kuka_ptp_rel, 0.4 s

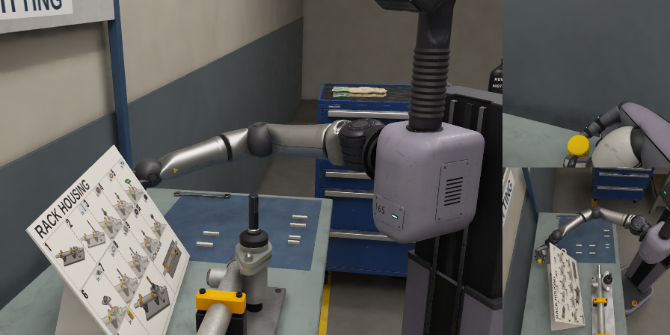R joints 75 67 96 69 85 24 -118, 653 -391 49, 48 53 -70, 74 -67 0, 11, tips 13 22 104, 13 54 106, 6 37 55, -8 35 49. Torso joints 734. Base. Camera 782 759 572, -41 -86 -31, -90 43 -1

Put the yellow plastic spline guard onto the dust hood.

PTP_REL {A1 -0.06, A2 1.19, A3 0.16, A4 0.94, A5 0.90, A6 0.03, A7 -0.67}
GRIP(0.0)
